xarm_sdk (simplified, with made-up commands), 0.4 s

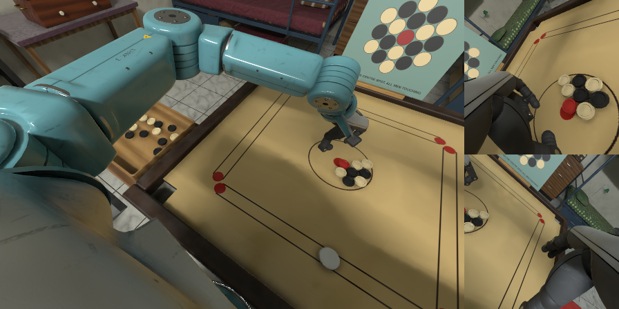R 527 -212 871, 0 0 -100, 100 0 0, 96, tips 15 -12 123, 21 106 124, 4 106 125. L 628 55 760, -1 0 -100, -91 42 1, 26, tips 16 -19 106, 17 -75 108, 6 -44 74. Camera 222 49 1143, 44 40 -81, 67 -74 0
right.set_servo_cartesian([526.6, -211.5, 870.7, 180.0, 0.1, 90.0])
right.set_gripper_position(850)
right.move_thumb(15.0, -11.9, 123.1)
right.move_index(21.2, 105.6, 124.3)
right.move_middle(4.0, 106.2, 125.3)
left.set_servo_cartesian([628.0, 55.3, 760.4, 179.6, -0.2, -114.7])
left.set_gripper_position(227)
left.move_thumb(16.3, -18.6, 106.0)
left.move_index(16.6, -75.0, 107.6)
left.move_middle(6.1, -43.6, 74.2)

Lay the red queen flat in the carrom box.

right.set_servo_cartesian([526.4, -211.6, 870.4, 180.0, 0.0, 90.0])
left.set_servo_cartesian([646.0, 21.5, 724.0, 179.9, 0.2, -115.2])
left.set_gripper_position(226)
left.move_thumb(16.2, -18.5, 106.0)
left.move_index(16.6, -75.1, 107.6)
left.move_middle(6.1, -43.6, 73.7)
